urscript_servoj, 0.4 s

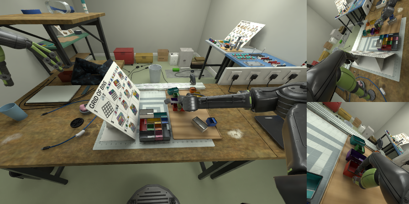R joints 97 41 -119 107 36 -63 100, 555 -187 45, 16 -2 -99, 97 -18 16, 0, tips 15 37 125, 16 57 126, 7 43 74, -10 40 66, -22 39 60. L joints 95 67 -43 96 108 -105 -7, 397 337 387, 0 0 -100, -69 72 0, 96, tips 15 12 123, 21 -106 124, 4 -106 125, -13 -107 122, -28 -104 102. Torso joints 467. Base. Camera 106 -2 540, 72 -3 -69, -4 -100 0
servoj([1.6962, 0.7112, -2.0813, 1.8754, 0.6311, -1.1013, 1.7494]) # right
rq_move(255) # right
set_thumb([0.015, 0.037, 0.125]) # right
set_index([0.016, 0.057, 0.126]) # right
set_middle([0.007, 0.043, 0.074]) # right
set_ring([-0.010, 0.040, 0.066]) # right
set_little([-0.022, 0.039, 0.060]) # right
servoj([1.6661, 1.1763, -0.7481, 1.6705, 1.8834, -1.8305, -0.1309]) # left
rq_move(0) # left
set_thumb([0.015, 0.012, 0.123]) # left
set_index([0.021, -0.106, 0.124]) # left
set_middle([0.004, -0.106, 0.125]) # left
set_ring([-0.013, -0.107, 0.122]) # left
set_little([-0.028, -0.104, 0.102]) # left
set_torso([0.467])
set_base([0.000, 0.000, 0.0000])

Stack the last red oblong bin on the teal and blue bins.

servoj([1.7093, 0.7107, -2.0735, 1.8896, 0.6467, -1.1170, 1.7447]) # right
set_thumb([0.015, 0.040, 0.124]) # right
set_index([0.017, 0.051, 0.126]) # right
set_little([-0.021, 0.039, 0.060]) # right
set_base([0.000, 0.000, -0.0002])
